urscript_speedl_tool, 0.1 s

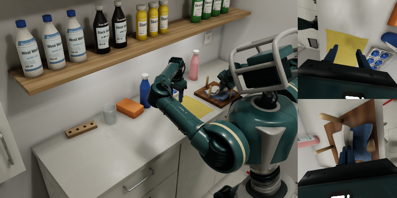R 445 839 1379, -10 86 50, 59 45 -66, 3. L 145 783 1181, 5 100 4, -68 0 73, 57. Base. Camera 916, 0 56 83, 100 0 0

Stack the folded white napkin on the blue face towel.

speedl(in_tool([-0.001, 0.003, 0.004, 0.00, 0.00, 0.00]), a=5) # right
rq_move(255) # right
speedl(in_tool([0.000, 0.000, 0.000, 0.00, 0.00, 0.00]), a=5) # left
rq_move(123) # left
set_base([0.000, 0.000, 0.00])
